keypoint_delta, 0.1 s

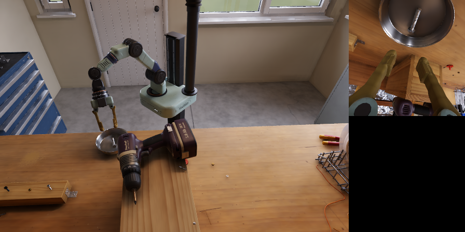R -287 619 650, 21 81 -54, 93 1 37, 40. Camera 1646, -1 66 76, 100 1 0

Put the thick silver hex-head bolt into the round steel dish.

R500493502500502502500501502
